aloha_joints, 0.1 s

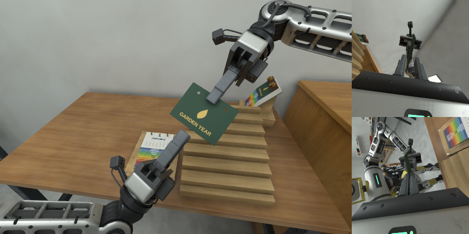R joints 117 69 -106 102 -27 84 -10, 361 -201 310, -26 76 -59, 56 -38 -73, 1. L joints 71 18 -115 110 87 64 -146, 334 -125 250, 26 -76 60, -56 38 73, 22. Torso joints 488. Base. Head -21 37. Camera 121 -31 476, 75 -28 -60, -35 -94 0
[1.231, 0.313, -2.008, 1.926, 1.526, 1.120, -2.556, 0.20, 2.038, 1.209, -1.842, 1.775, -0.469, 1.468, -0.180, 0.01, 0.488, 0.000, 0.000, 0.000, -0.360, 0.642]

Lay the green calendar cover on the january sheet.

[1.219, 0.282, -1.979, 1.915, 1.560, 1.110, -2.585, 0.20, 2.039, 1.209, -1.842, 1.776, -0.470, 1.468, -0.180, 0.00, 0.488, 0.000, 0.000, 0.000, -0.358, 0.642]
